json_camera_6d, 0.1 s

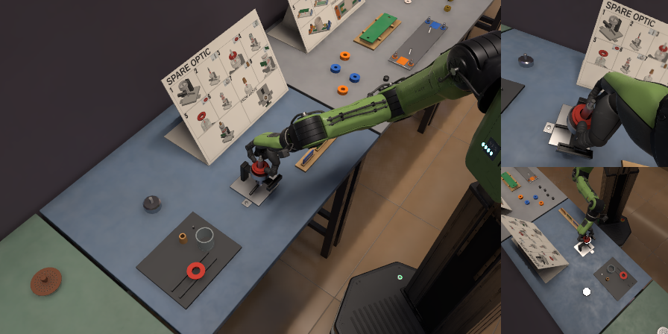R 26 1 1320, -19 73 66, -68 -58 45, 21, tips 17 21 107, 17 70 108, 6 44 65, -10 42 57. Base. Camera 1157, 0 -61 -79
{"arm": {"position": [0.026, 0.001, 1.320], "rotation": [-0.705, 0.367, -0.607, -0.684, -0.578, 0.445], "gripper": 0.021, "thumb": [0.017, 0.021, 0.107], "index": [0.017, 0.070, 0.108], "middle": [0.006, 0.044, 0.065], "ring": [-0.010, 0.042, 0.057]}, "base": [0.000, 0.000, 0.000]}

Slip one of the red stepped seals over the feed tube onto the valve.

{"arm": {"position": [0.026, 0.003, 1.323], "rotation": [-0.701, 0.370, -0.609, -0.688, -0.575, 0.443], "gripper": 0.006, "thumb": [0.017, 0.025, 0.106], "index": [0.018, 0.065, 0.107], "middle": [0.006, 0.045, 0.065], "ring": [-0.010, 0.042, 0.057]}, "base": [0.000, 0.000, 0.001]}
